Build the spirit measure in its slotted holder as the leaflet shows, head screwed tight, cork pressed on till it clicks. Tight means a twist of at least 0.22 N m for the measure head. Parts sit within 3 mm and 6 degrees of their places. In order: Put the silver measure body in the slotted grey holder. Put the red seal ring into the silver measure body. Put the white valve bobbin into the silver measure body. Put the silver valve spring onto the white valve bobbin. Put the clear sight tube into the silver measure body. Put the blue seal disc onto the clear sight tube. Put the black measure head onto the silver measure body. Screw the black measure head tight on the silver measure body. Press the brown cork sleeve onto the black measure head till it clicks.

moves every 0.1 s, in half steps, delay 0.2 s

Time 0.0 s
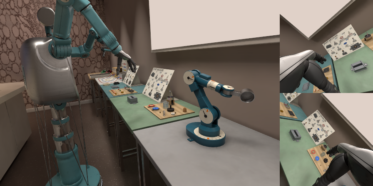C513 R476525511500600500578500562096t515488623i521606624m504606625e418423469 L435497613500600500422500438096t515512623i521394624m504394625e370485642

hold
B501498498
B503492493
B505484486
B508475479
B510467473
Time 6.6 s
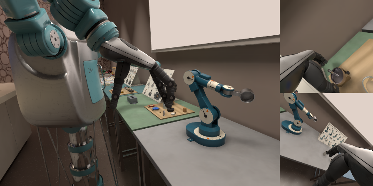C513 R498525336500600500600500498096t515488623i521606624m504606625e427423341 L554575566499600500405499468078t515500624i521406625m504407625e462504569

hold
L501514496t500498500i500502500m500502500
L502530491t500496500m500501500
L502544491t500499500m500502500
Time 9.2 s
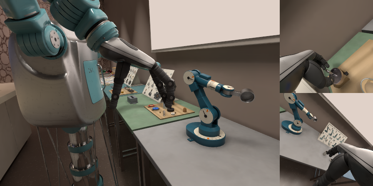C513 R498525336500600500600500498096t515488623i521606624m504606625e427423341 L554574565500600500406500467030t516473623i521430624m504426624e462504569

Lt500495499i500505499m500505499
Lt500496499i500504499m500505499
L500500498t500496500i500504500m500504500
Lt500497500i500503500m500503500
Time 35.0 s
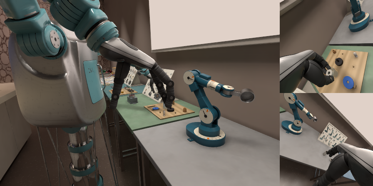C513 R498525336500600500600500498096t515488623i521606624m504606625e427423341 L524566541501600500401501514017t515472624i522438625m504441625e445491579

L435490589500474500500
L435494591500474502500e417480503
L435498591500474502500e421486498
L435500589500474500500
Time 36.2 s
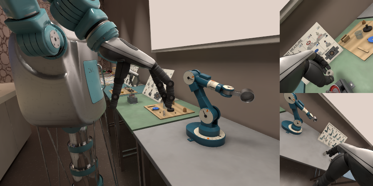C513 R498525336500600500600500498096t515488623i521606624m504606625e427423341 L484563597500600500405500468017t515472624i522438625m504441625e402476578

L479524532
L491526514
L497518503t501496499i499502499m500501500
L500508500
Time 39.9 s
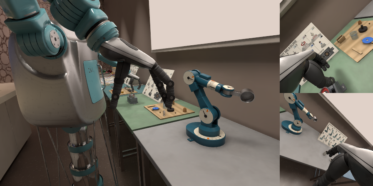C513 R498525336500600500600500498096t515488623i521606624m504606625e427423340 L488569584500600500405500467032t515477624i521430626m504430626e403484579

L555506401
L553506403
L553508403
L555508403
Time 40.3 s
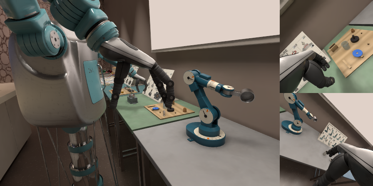C513 R498525336500600500600500498096t515488623i521606624m504606625e427423341 L500569563500600500405500467032t515477624i521430626m504430626e417488582

L555508403
L557508402
L555508403
L555508403
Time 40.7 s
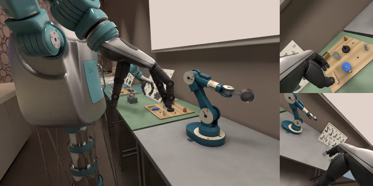C513 R498525336500600500600500498096t515488623i521606624m504606625e427423341 L511571543500600500405500467032t515477624i521430626m504430626e441488580

L555510401
L555518403
L552526408e592520427
L542538424e572524432
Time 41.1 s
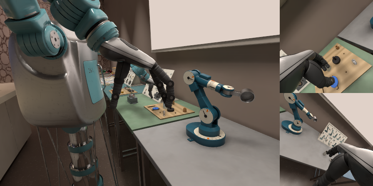C513 R498525336500600500600500498096t515488623i521606624m504606625e427423341 L523573523500600500405500467032t515477624i521430626m504430626e465491570

L530546444e550530443
L517546469500500498500e526532463
L507538488e511526479
L501522498e503512493
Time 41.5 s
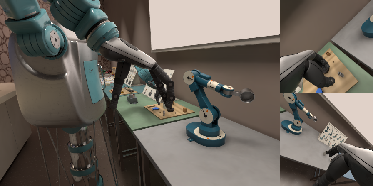C513 R498525336500600500600500498096t515488623i521606624m504606625e427423341 L532580507499600500405500467032t515477624i521430626m504430626e480496556

hold
hold
hold
L500514500t500499500i500501500m500501500
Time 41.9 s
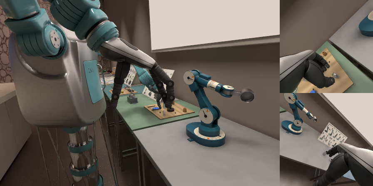C513 R498525336500600500600500498096t515488623i521606624m504606625e427423341 L533585505500600500406500467032t515477624i521430626m504430626e482499553

L501530498
L501542498
L500544498t500497500i500503500m500504500
L500538500t500495500i500505500m500505500
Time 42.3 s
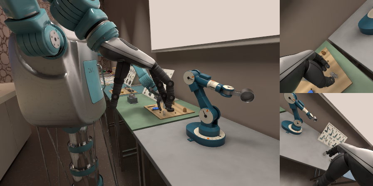C513 R498525336500600500600500498096t515488623i521606624m504606625e427423341 L533589505500600500406500467030t515476624i521431626m504431626e482501552

L500528500t500495500i500505500
L500514498t500498499i500502499m500502499
Lt500495499i500504499m500503499
Lt500499500i500501500m500501500
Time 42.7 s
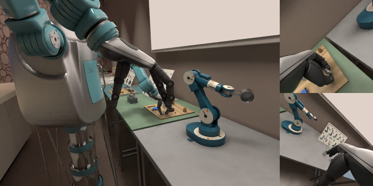C513 R498525336500600500600500498096t515488623i521606624m504606625e427423341 L533596504500600500405500467021t515472624i521435626m504435626e482506550

Lt500497500i500503500m500502500
Lm500504500
Lt500497500i500504500m500505500
Lt500497500m500505500
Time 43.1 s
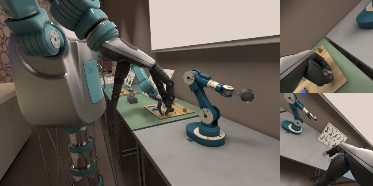C513 R498525336500600500600500498096t515488623i521606624m504606625e427423341 L533596504500600500405500467016t516469624i521438625m504437625e482506550

Li500503500m500505500
Lt499497500i500504500m500505500
Lt499501500i500504500m500505500
L500492500i500501500m500501500
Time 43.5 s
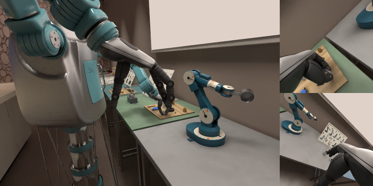C513 R498525336500600500600500498096t515488623i521606624m504606625e427423341 L533596504500600500405500467009t516466624i521441625m504444625e482506550

L500480500t500496499i500501499m500501499e503482505
L500464500t501493499i500501499
L500452500i500502499
L502450500m500502499
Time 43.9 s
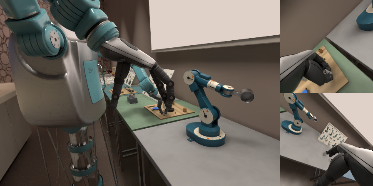C513 R498525336500600500600500498096t515488623i521606624m504606625e427423341 L533594504500600500405500467008t515467624i521443625m504445626e482505550

L500458500i500504499m500503499
L500474500t500497499i500503499
Lm500502499
hold
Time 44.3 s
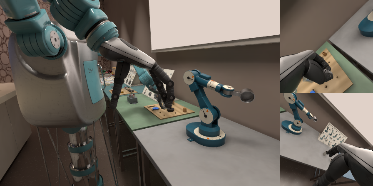C513 R498525336500600500600500498096t515488623i521606624m504606625e427423341 L533584504500600500405500467006t516465624i521443625m504445626e482500553

Li500502500
hold
L494494510
L484482528
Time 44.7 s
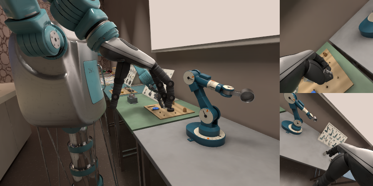C513 R498525336500600500600500498096t515488623i521606624m504606625e427423341 L533584504500600500405500467007t516466624i521443625m504445625e482499554

L471468550e463470546
L459456569
L453448581
L451446588
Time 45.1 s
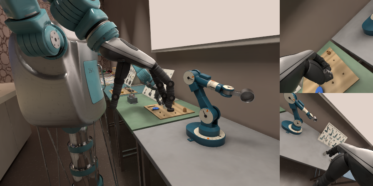C513 R498525336500600500600500498096t515488623i521606624m504606625e427423341 L529579512501600500405501467007t516466624i522443626m504445625e477496559

L449450590t500496499
L448456592500500502500t500494499i499504499
L446462593m500503499
L446470595
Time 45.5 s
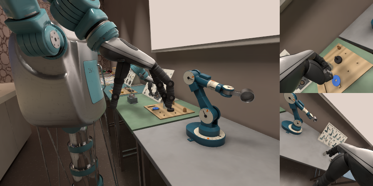C513 R498525336500600500600500498096t515488623i521606624m504606625e427423341 L519568530501600500405501467006t516466624i521443626m504445625e458489574

L445476597
L443482598
L443488600e376506496
L443494600
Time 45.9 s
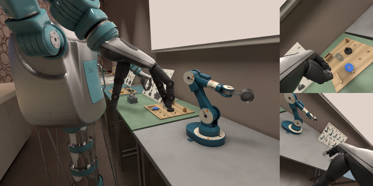C513 R498525336500600500600500498096t515488623i521606624m504606625e427423341 L507562550500600500405500468006t516465625i521443626m504445625e432487582

L443498600
L443502600
L443502600
L444502602e444480482
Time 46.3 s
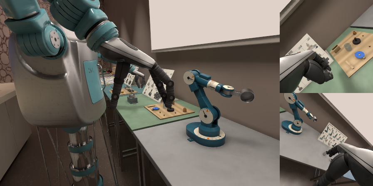C513 R498525336500600500600500498096t515488623i521606624m504606625e427423341 L495561571500600500405500467006t516465625i521443626m504445625e408488580

L444500602e459478485
L443500598e473476488
L449504588e486476493
L458512574e495486497
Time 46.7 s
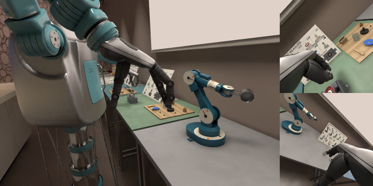C513 R498525336500600500600500498096t515488623i521606624m504606625e427423341 L484561591500600500405500467006t516465625i521443626m504445625e396483577

L471520552
L486528528
L496524509
Lt500496499i500503499m500501500
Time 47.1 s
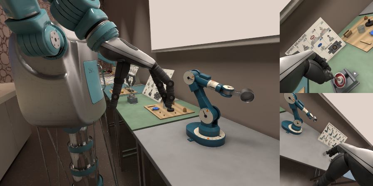C513 R498525336500600500600500498096t515488623i521606624m504606625e427423341 L476564605500600500405500467006t516465625i521443626m504445625e394480576

hold
hold
L500506502
L500512502
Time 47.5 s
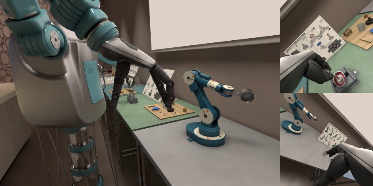C513 R498525336500600500600500498096t515488623i521606624m504606625e427423341 L476567606500600500405500467006t516465625i521443626m504445626e396481576

L500514502
L500512500
L500508500
L500504500
